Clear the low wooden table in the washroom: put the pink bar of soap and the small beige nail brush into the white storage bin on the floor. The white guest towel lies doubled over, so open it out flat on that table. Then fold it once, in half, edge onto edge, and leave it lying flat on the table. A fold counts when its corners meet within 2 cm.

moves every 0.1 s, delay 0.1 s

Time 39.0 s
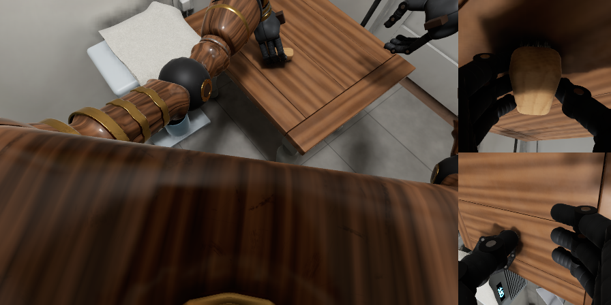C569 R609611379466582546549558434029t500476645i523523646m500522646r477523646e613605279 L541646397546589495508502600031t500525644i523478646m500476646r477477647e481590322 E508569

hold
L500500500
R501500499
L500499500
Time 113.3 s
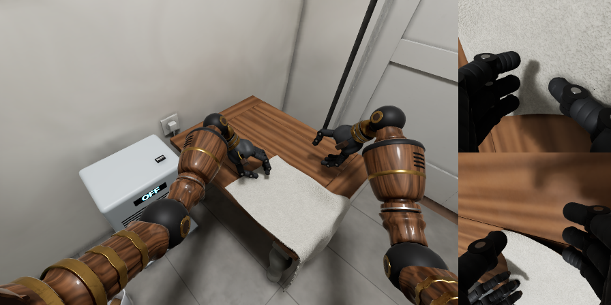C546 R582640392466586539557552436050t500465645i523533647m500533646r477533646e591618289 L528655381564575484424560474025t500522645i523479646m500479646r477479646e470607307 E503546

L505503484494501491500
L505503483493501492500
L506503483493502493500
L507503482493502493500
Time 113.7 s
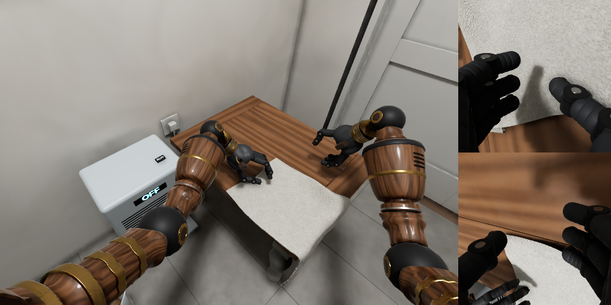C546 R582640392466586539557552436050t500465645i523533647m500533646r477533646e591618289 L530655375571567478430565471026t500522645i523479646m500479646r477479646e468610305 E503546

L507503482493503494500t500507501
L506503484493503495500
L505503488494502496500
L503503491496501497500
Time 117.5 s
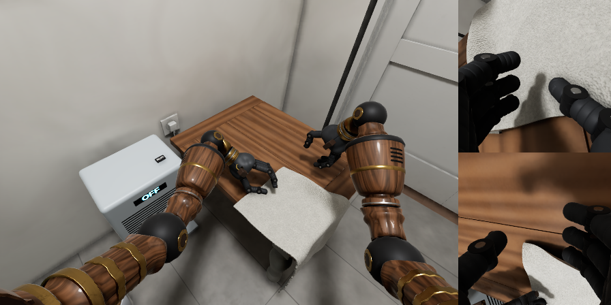C546 R576642391472591532561542433050t500465645i523533647m500533646r477533646e583618292 L534655365577554466437569465026t500522645i523479646m500479646r477479646e468612303 E503546

R461509497488500489500 Lt500506501
R460509497488499489500
R462508497488499489500
R470507498490500490500
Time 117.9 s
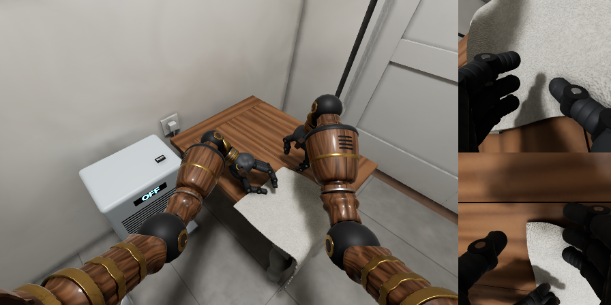C546 R559646389487598515566520428050t500465645i523533647m500533646r477533646e563615299 L534655365577554466437569465026t500522645i523479646m500479646r477479646e468612303 E503546

R479507498491500492500
R486510499493500494500
R490514500495500496500 Lt500505501
R493517500496500496500
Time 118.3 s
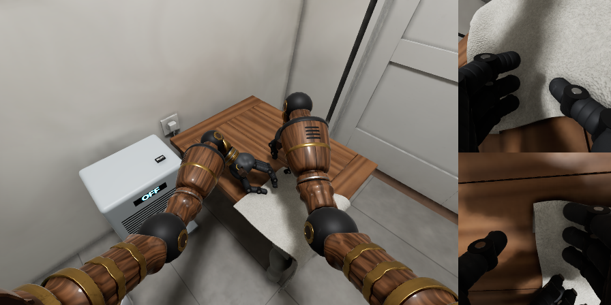C546 R549651388500600500568500426050t500465645i523533647m500533646r477533646e552609304 L534655365577554466437569465026t500523645i523479646m500479646r477479646e468612303 E503546

R497516501496500496500
R498513501497500497500
R499510500498500497500
R499505500
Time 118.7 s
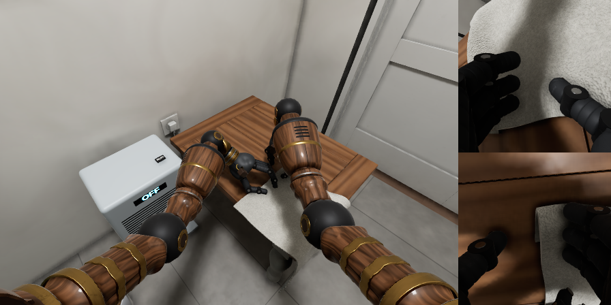C546 R547657388505600494567492426050t500465645i523533647m500533646r477533646e550606306 L534655365577553466437569465026t500522644i523479646m500479646r477479646e468612303 E503546

R500502500499500500500
Lt500505502
R500501500
Rt500502500i500498500m500497501r500498501
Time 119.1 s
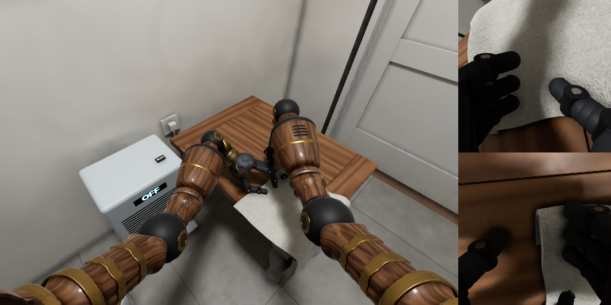C546 R547658389506600493567491427050t500465645i523533647m500533646r477533646e550604307 L534655366577554466437569465026t500522645i523479646m500479646r477479646e468612303 E503546

R501501499t500504499m500499500r500499500
R501501499500500499500t500508499i500496499m500496500r500496500
R501501498t500512498i500493499m500494499r500494499
R502501498499500500500t500509498i500494499
R502501498499500500500t500498501i500501500m500500501r500500501
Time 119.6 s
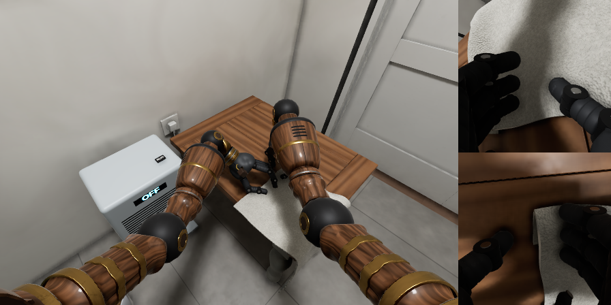C546 R548658388507599493567490427039t500473644i523528646m500530646r477530646e549605307 L534655366577554466437569465026t500522645i523479646m500479646r477479646e468612303 E503546

R502501499499500499500t500501500i500499500m500498500r500498500
R501501499t500498502i500498501m500498501r500498501
R501501498t500501500i500499500m500499500r500499500
R502501498499500499500t500505500i500497500m500498500r500497500
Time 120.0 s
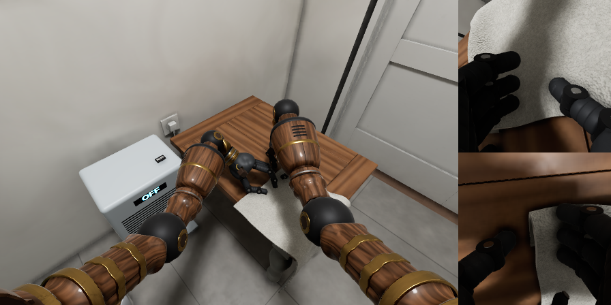C546 R548658387508599491567488427036t500474644i523527646m500527646r477527646e550604307 L534655366577554466437569465026t500522645i523479646m500479646r477479646e468612303 E503546

R502501498t500504500i500495500m500496500r500495500
R502501498i500496500
R502501498499500499500t500503501i500496501m500496501r500496501
Ri500496500m500496500r500495500
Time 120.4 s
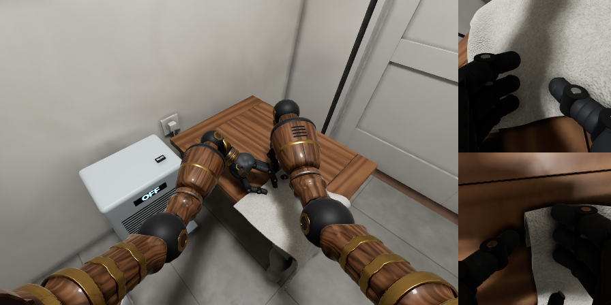C546 R549658386509599490567487427029t500477644i523523646m500524646r477523646e550605307 L534655366577554466437569465026t500522645i523479646m500479646r477479646e468612303 E503546

R501501499499500499500t500504500i500495500m500496500r500495500
R502501498499500499500t500503500m500495500r500495500
R502501498499500499500t500504500i500495500r500495500
R501501499499500499500m500496500r500495500
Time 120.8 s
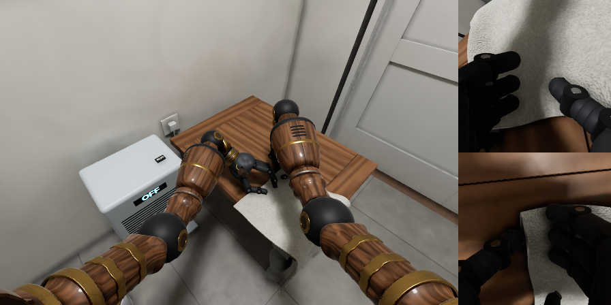C546 R550658386511599488567484427021t500480645i523518646m500519646r477519647e550604307 L534655366577554466437569465026t500522645i523479646m500479646r477479646e468612303 E503546

R501501499499500499500i500499500m500499500r500498500 Lt500505501
R501500499t500507498i500496499m500496499r500495499
R501500499t500512496i500494498m500494499r500493498
R501500499t500513495i500493498m500494498r500493497
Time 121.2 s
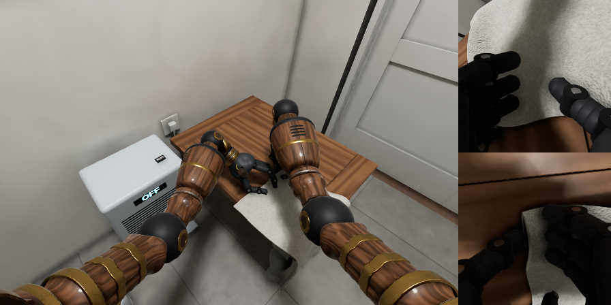C546 R550658385512598487567483428017t500483645i523516646m500517646r477516647e550604307 L534655365577553466437569465026t500522645i523479646m500479646r477479646e468612303 E503546

R502500499m500493498r500494498
R502500499i500495499r500496499
R501499499
R501500498m500492498
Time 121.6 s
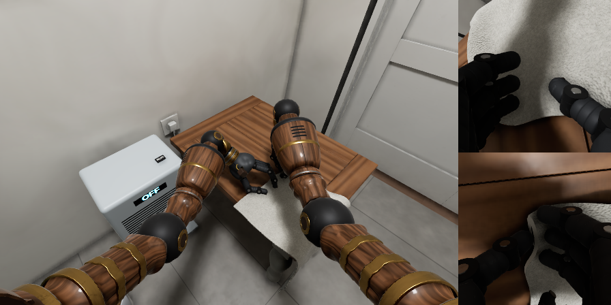C546 R551657385512598487567483427010t500489642i523511645m500517647r477510645e550605307 L534655365577553466437569465026t500522645i523479646m500479646r477479646e468612303 E503546

R501500498t500507498
Rr500498500
Ri500497499
Rm500491497r500498499
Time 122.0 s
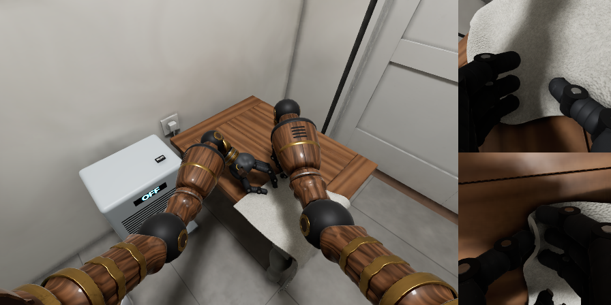C546 R551657384512598487567483427008t500491642i523510645m500517647r477509645e550606306 L534655365577553466437569465026t500522645i523479646m500479646r477479646e468612303 E503546

Rt500507497i500496499r500497499
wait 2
R500498500502500501500
R500494500504500503500
R500490499506500505500t500507497m500491497
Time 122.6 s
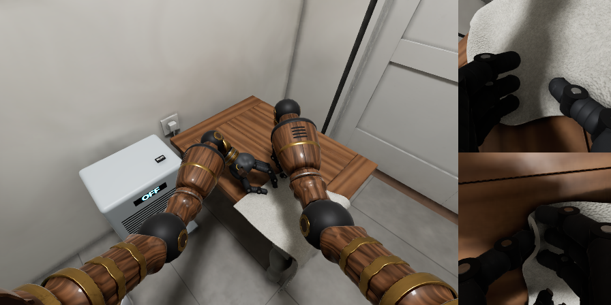C546 R551657384512599488567483427008t500491642i523510646m500516647r477508645e550606306 L534655365577553466437569465026t500522645i523479646m500479646r477479646e468612303 E503546

R499486498508500505500
R498485498508501506500t500506498
R498485498508501506500
R499488499507500505500i500496499m500492498r500497499
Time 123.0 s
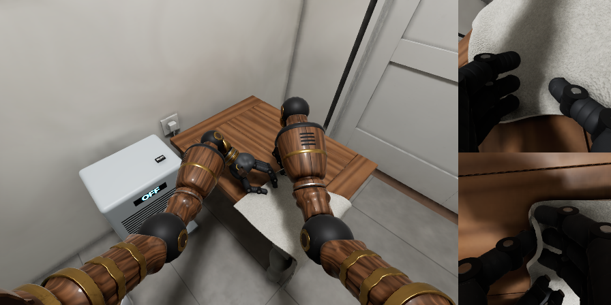C546 R550651384504600499567497426004t500493642i523509646m500514646r477508645e550613301 L534655365577553466437569465026t500522645i523479646m500479646r477479646e468612303 E503546

R499491499505500503500
R500495500
Rt500507497r500495498
Ri500496498m500492497
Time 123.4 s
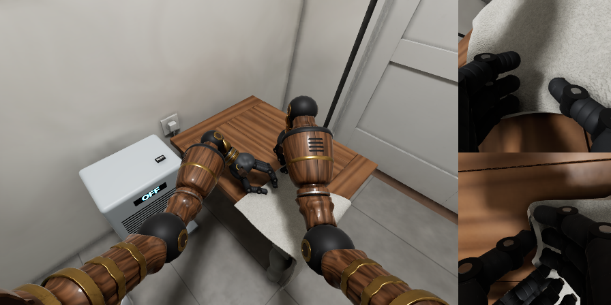C546 R550647383499600507567506426003t500493642i523508646m500513647r477510646e551616298 L534655365577553466437569465025t500522645i523479646m500479646r477479646e468612303 E503546

hold
hold
Lt500506501
hold
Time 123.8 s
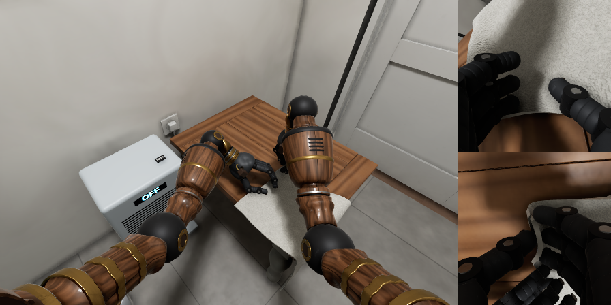C546 R550647383499600507567506426003t500493642i523508645m500513647r477510646e551616298 L534655365577553466437569465025t500522645i523479646m500479646r477479646e468612303 E503546

hold
hold
Lt500506502
hold
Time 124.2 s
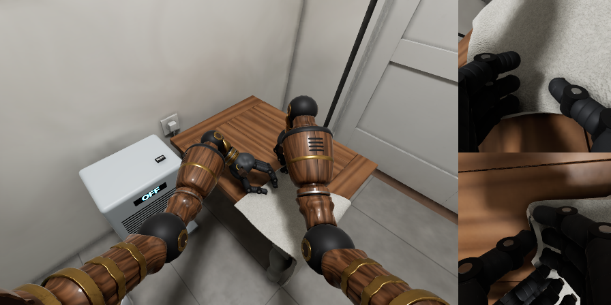C546 R550647383499600507567506426003t500493642i523508645m500513647r477510646e551616298 L534655365577553466437569465026t500522644i523479646m500479646r477479646e468612303 E503546

hold
hold
hold
hold
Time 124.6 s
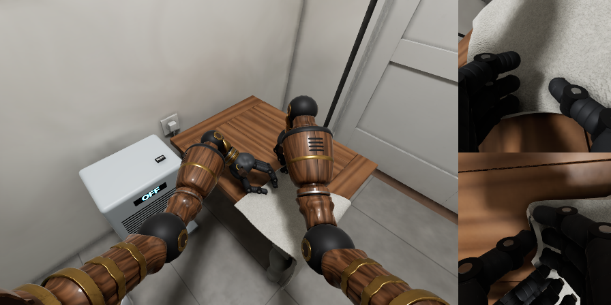C546 R550647383499600507567506426003t500493642i523508645m500513647r477510646e551616298 L534655365577553466437569465026t500522645i523479646m500479646r477479646e468612303 E503546

hold
hold
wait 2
R500506500497500498500
R501512500494499495500
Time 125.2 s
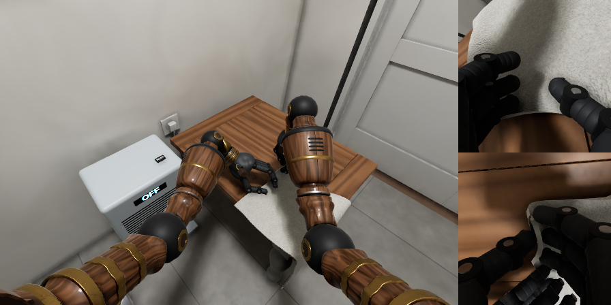C546 R550647383499600507567506426003t500493642i523508645m500513647r477510646e551616298 L534655366577553466437569465026t500522645i523479646m500479646r477479646e468612303 E503546

R501514500492499493500
R500514500492500492500
R500514499493500493500
R501513499494499493500t500506498
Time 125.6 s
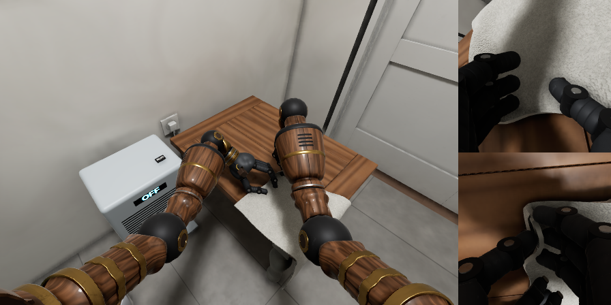C546 R550653383509600496567491426002t500493642i523508645m500514647r477507645e549612301 L534655365577554466437569465026t500522645i523479646m500479646r477479646e468612303 E503546

R502509498496499495500t500503499i500498499m500493497r500499500
R502504497498500497500t500496502i500503502m500497499r500504502
R503503496499500497500t500491503i500506502m500499499r500507502
R504503496499500497500t500488503i500508501m500501499r500510502
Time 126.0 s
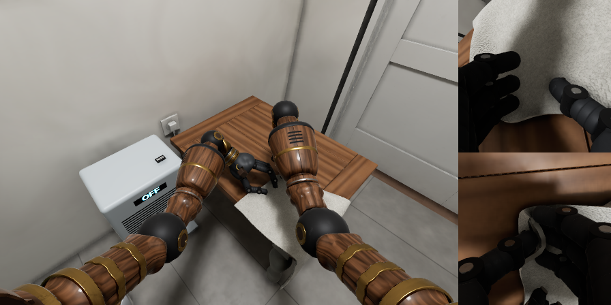C546 R551656382516598490567482428003t500494642i523508645m500515647r477506645e548609304 L534655366577553466437570465026t500522645i523479646m500479646r477479646e468612303 E503546

R504503496499500498500t500486504i500508501m500501499
R504503496499500498500t500486503i500505500
R503503496499500497500t500483503i500505500m500503499r500505500
R503502497499500497500t500483503m500503499
